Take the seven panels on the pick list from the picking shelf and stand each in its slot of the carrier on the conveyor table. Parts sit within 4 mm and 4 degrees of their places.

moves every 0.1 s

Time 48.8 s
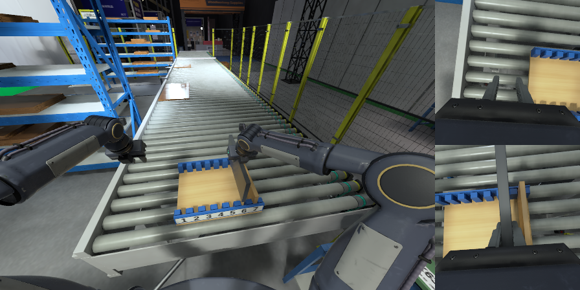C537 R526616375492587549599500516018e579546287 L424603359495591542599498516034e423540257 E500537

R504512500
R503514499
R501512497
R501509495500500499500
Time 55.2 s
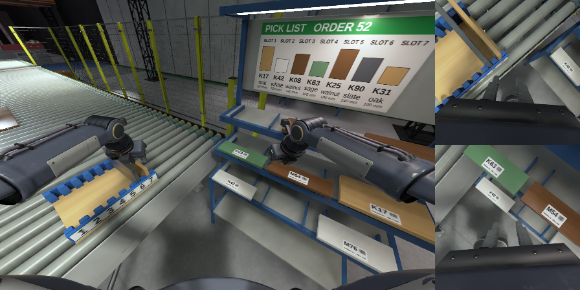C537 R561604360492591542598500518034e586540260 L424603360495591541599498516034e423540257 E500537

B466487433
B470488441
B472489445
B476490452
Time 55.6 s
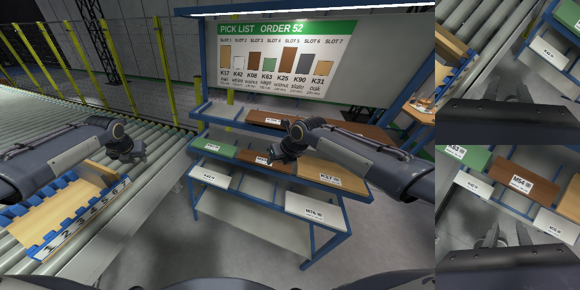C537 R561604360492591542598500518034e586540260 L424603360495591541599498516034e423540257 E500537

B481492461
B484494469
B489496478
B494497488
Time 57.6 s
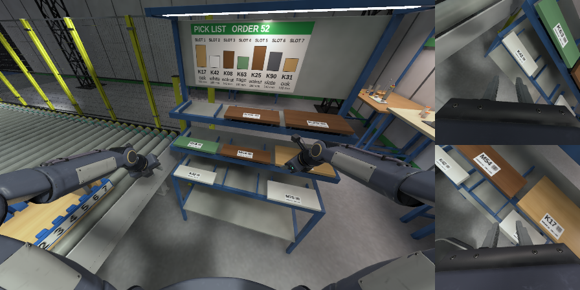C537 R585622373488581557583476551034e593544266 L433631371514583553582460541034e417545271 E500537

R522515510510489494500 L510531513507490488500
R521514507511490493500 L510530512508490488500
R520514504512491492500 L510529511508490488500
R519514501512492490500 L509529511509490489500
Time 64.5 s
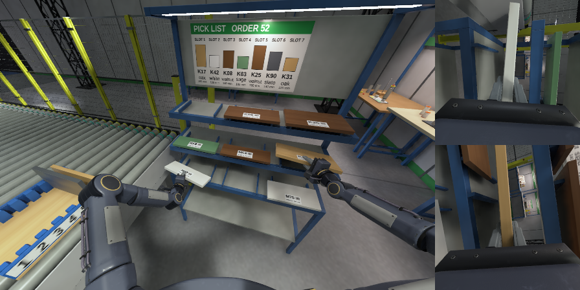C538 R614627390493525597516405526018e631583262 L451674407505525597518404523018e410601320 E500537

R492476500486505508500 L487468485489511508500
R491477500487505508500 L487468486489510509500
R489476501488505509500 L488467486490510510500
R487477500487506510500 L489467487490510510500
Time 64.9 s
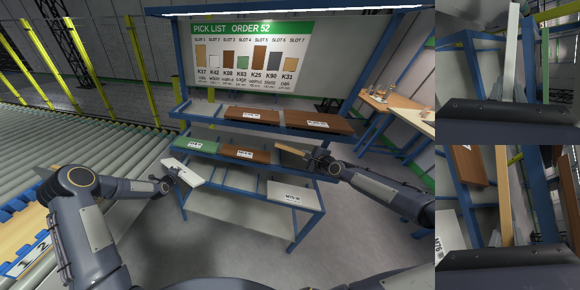C538 R610618391495546589532416545018e617563265 L446661401516542589535413535018e408578309 E500537

R485477498487506509500 L489468486490510510500
R484477496488507508500 L487468486491510510500
R481477493489508509500 L485467486492510511500
R479477491490509509500 L485469486492510512500
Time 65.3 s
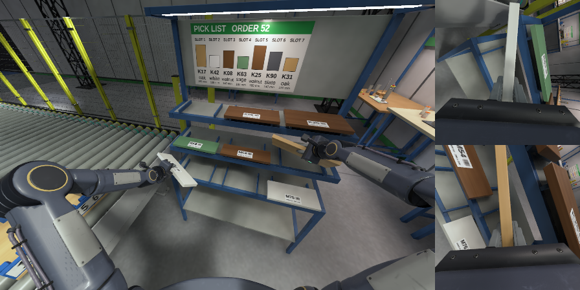C538 R603610389497562578549433556018e603551268 L440648395521557579554426539018e410562295 E500537

R478477489490510509500 L486468485492510512500
R477477487490510509500 L488467483493509511500
R475477486490511509500 L487464482493509512500
R475476486491511509500 L487464481493509512500
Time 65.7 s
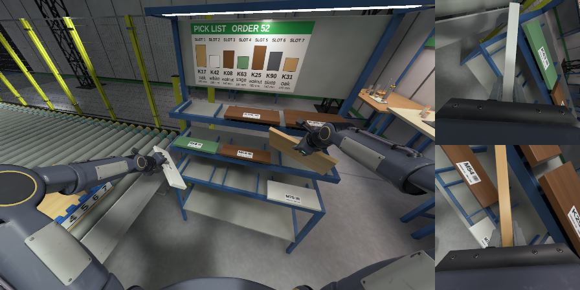C538 R593601384500575566567451556018e595545267 L435634388520570569572442538018e412553283 E500537

R474475485492511510500 L487463479493509513500
R475475483492512510500 L488464477493509513500
R473473480492513510500 L490462476493509513500
R472474479493512510500 L490463476493508513500
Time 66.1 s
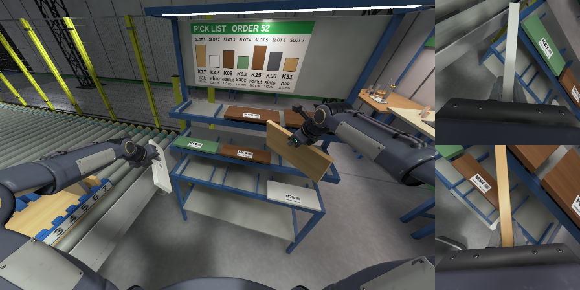C538 R582590377499583556583470547018e590543265 L430619378514581558586461533018e417546272 E500537

R471473478493512510500 L490462475493508514500
R473474479493513509500 L491463474493508513500
R472473478493513510500 L492461473493509513500
R472474477494513510500 L492461473494509513500
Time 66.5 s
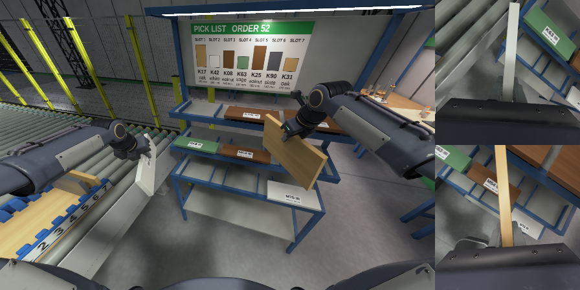C538 R570580368497589546594487532018e588542264 L427604367504588547595482525018e421542263 E500537

R474476479495512510500 L493464476494507513500
R478480482496510508500 L494469480495506511500
R485486487497507506500 L496479487497505508500
R490491490498504504500 L498486492499503505500
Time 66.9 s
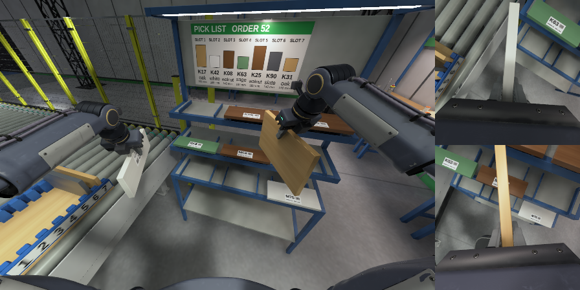C537 R562573361493591542598499518018e587541264 L424593360495591542598498518018e423540257 E500537

L499493496499501502500
R499497497
hold
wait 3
R501498498 L501498498
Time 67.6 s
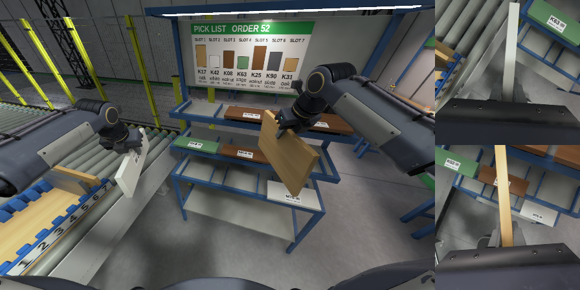C537 R561573361492591541598500518018e586541263 L424593360494591541598499517018e423540257 E500537

R501499498
hold
hold
hold
B501500501
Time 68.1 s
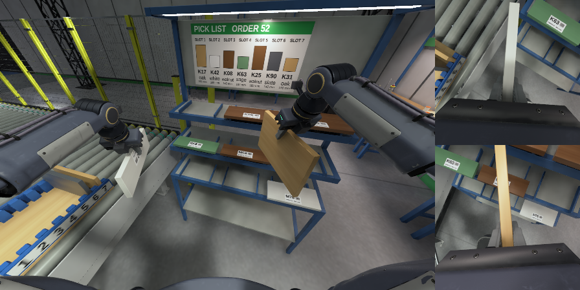C537 R561573361493591541598500518018e586541263 L424592360494591541598499517018e423540257 E500537

B503502507
B507504516
B512506525
B517508533
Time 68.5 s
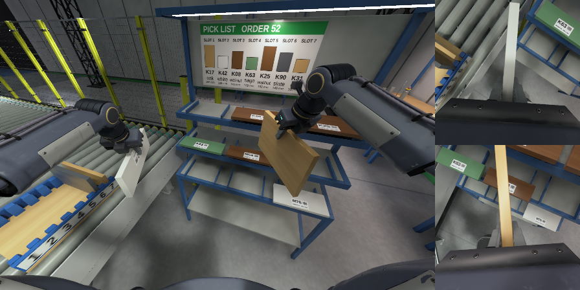C537 R561573361492591541598500518018e587541262 L424592360494591541598499517018e424540258 E500537

B521510542
B524512550
B526514556
B529517563
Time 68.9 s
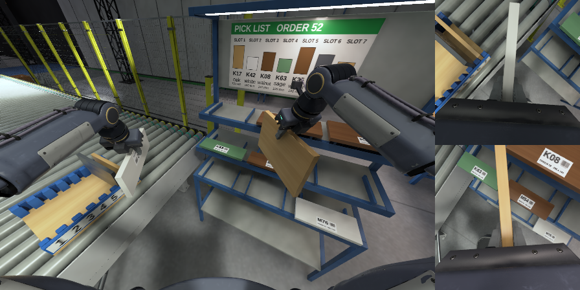C537 R561573361492591541598500518018e587541260 L424592360494591541598499517018e424540257 E500537

B532518569
B535519574
B537520578
B537521579
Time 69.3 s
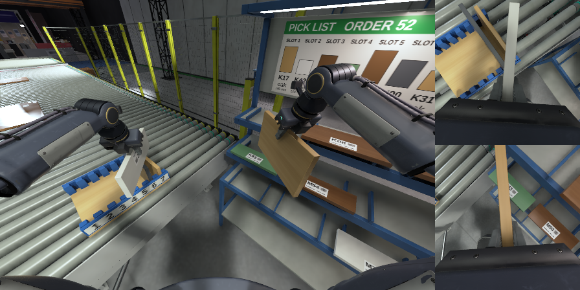C538 R561573361492591541598500518018e588541258 L424593360494591541598499517018e425540257 E500537

B538522582
B539522584
B539522583
B539522583
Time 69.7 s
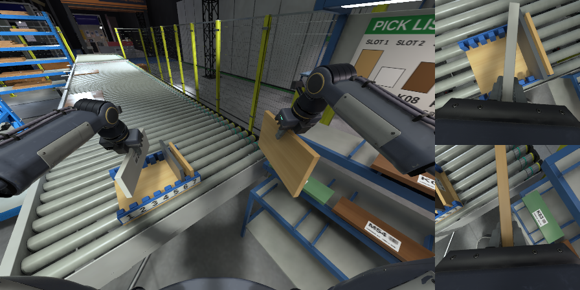C538 R561573360492591541598500518018e588541258 L424593359494591541598499517018e425540257 E500537

B537521580
B536520578
B534519572
B533518569
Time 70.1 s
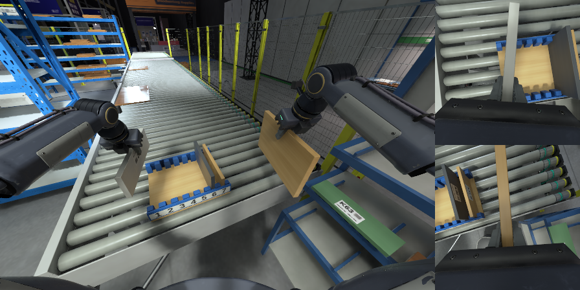C538 R561573360492591541598500518018e588541259 L424592359494591541598499517018e425540257 E500537

B529516562
B526514556
B523512549
B520510542
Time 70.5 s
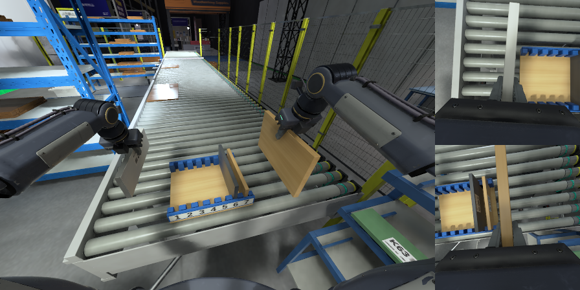C538 R561573360493591541598500518018e587541260 L424592359494591541598499517018e424540257 E500537

B516508533
B512506524
B507504515
hold
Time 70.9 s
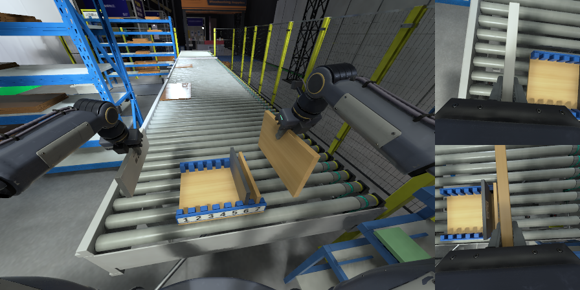C538 R561573360493591541598500518018e587541262 L424593359494591541598499517018e424540256 E500537

hold
hold
hold
hold
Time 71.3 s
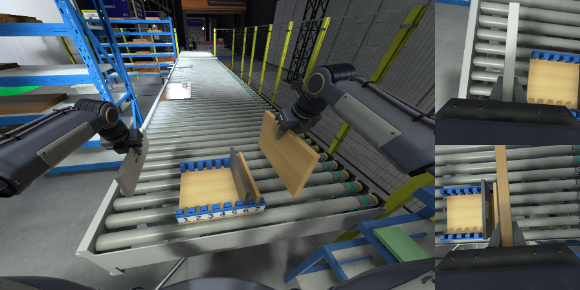C537 R561573361492591541598500518018e586541263 L424592360494591541598499517018e423540257 E500537

hold
hold
L506499499
L514500500501500500500
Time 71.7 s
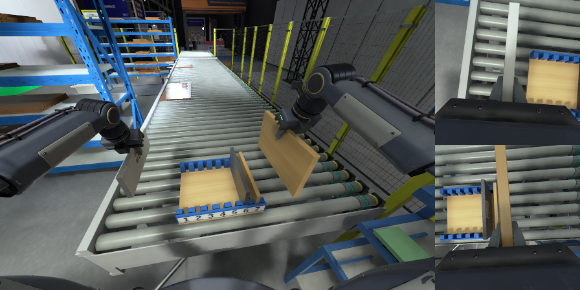C537 R561573361493591541598500518018e586541263 L426593360494591541598499518018e423540257 E500537

L526502502502501500500
L537504504502501500500
L544506506502501500500
L549507507503501500500
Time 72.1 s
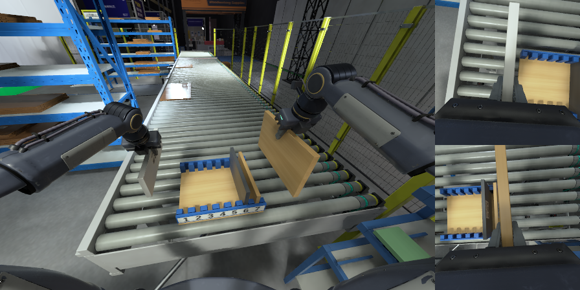C537 R561573361493591541598500518018e586541263 L442595363494590544599499516018e423540260 E500537

L551509507503501500500
L550512506503501500500
L547518506502501500500
L544524505502501500500
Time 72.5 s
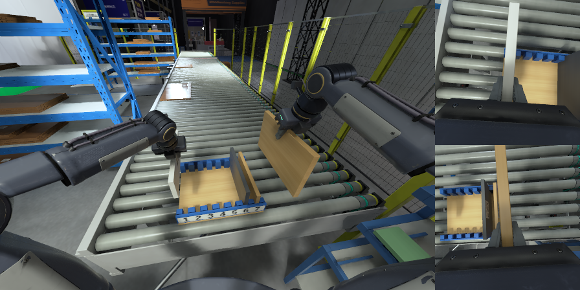C537 R561573361492591541598500518018e586541263 L463603366494588547599499516018e425541270 E500537

L540530504502501500500
L535533504502501500500
L526533502
L519532501
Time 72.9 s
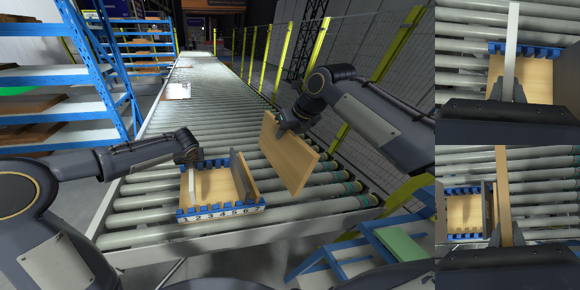C538 R561573360492591541598500518018e586541263 L476617368494587549599499515018e429544282 E500537

L510525499
L503515498
L499505498
hold
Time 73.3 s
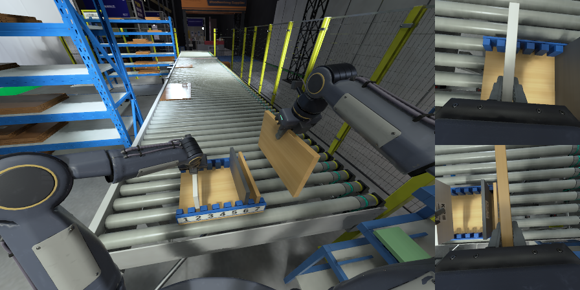C538 R561573360492591541598500518018e586541263 L478623368494587549599498515018e431545286 E500537

L499499499
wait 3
L499498498
L498498498
Le498502502
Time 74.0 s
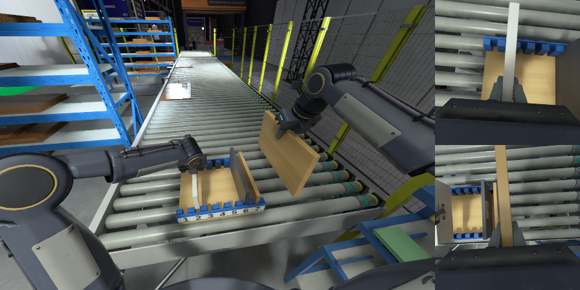C538 R561573360492591541598500518018e586541263 L477623368494587549599498515018e431545286 E500537

L499498499
L500498499501500500500
hold
L500500499
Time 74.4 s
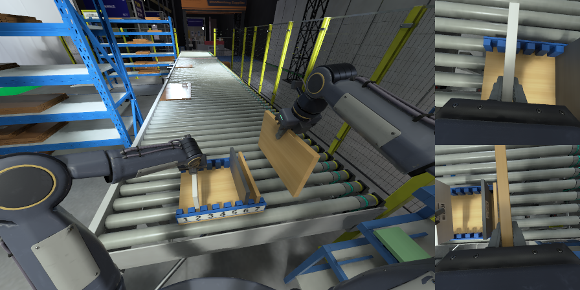C538 R561573360492591541598500518018e586541263 L478623368494587550599498515018e431545286 E500537

L500503499
L500508499501499501500
L500512499
L500513498500500500500
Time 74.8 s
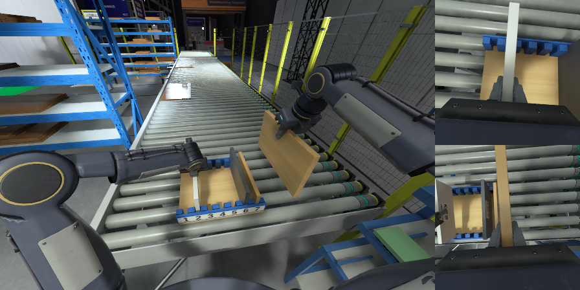C538 R561573360492591541598500518018e586541263 L478628368493586550599499515018e431546288 E500537

L499510496
L499508495499500499500
L499506497498500499500
L499507499497500500500
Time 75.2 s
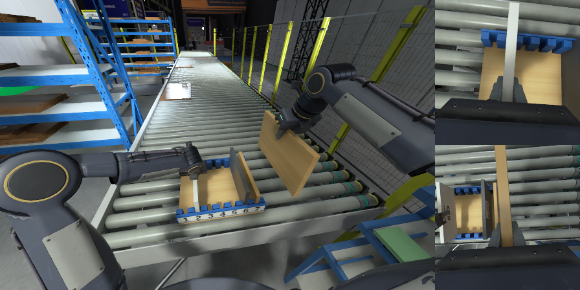C538 R561573360492591541598500518018e586541263 L477632368494587548599499515018e432546289 E500537

L500509499496500500500
L500511500496500499500
L499515501496500499500
L500517501
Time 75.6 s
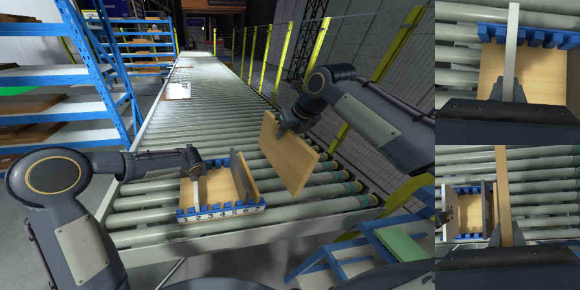C538 R561573360492591541598500518018e586541263 L477638369495590544599499515018e432549293 E500537

L500516500499500500500
L500512499
L500509499
L500505499
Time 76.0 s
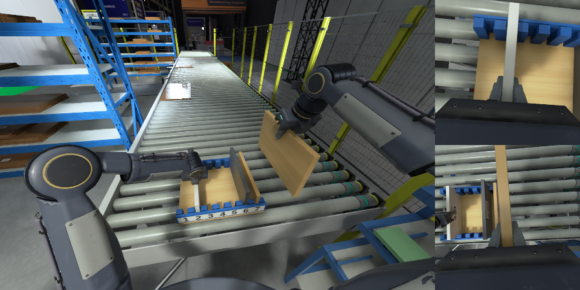C538 R561573360492591541598500518018e586541263 L478644369495590543599499515018e433550296 E500537

hold
hold
L499500499501500500516
hold
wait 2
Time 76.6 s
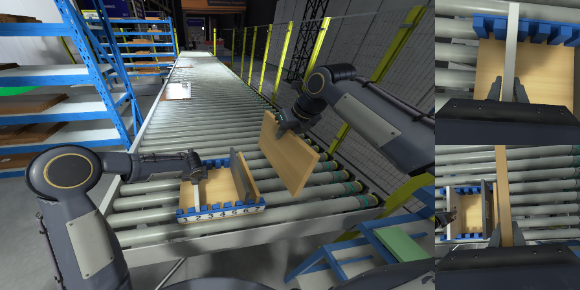C538 R561573360492591541598500518018e586541263 L478644369495590543599499515030e433551297 E500537

hold
L500499499
R497497499 L500496499
R491497499 L499491499
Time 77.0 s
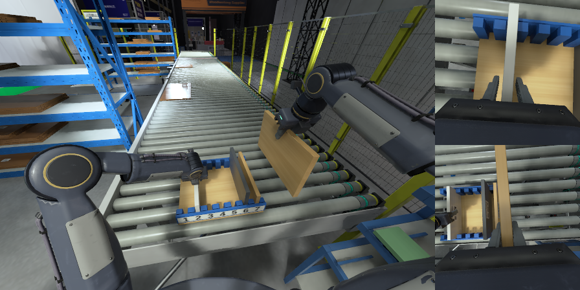C538 R561573361493591541598500518018e586541263 L478643369495590543599499515034e433550296 E500537

R481496500 L499483500
R471495501501500500500 L498474500
R461494502502500501500 L497465499e492495488
R452495501 L494456498
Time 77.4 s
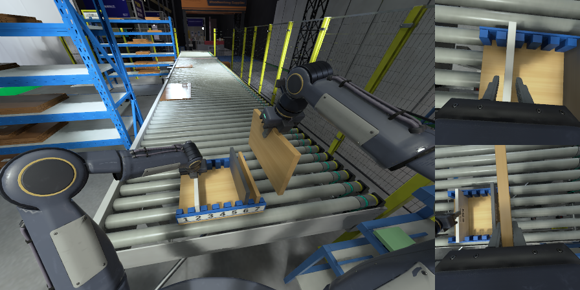C538 R547572362492590543598500518018e585541268 L477631369495590544599499515034e431548292 E500537

R448495501501500501500 L486453497
R448496501502500501500 L475454495
R448497502 L464458495499499500500
R447498502502500500500 L457463495
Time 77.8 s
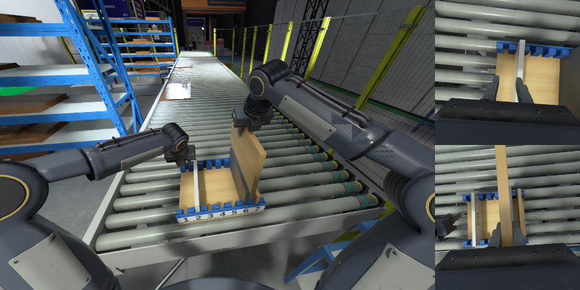C537 R525572363492589544599500517018e580542278 L465612368494590543599499516034e426544280 E500537

R447500502 L453471494
R447503500502500501500 L449477491
R448505500 L446483489
R450507500502500501500e471507524 L446489490
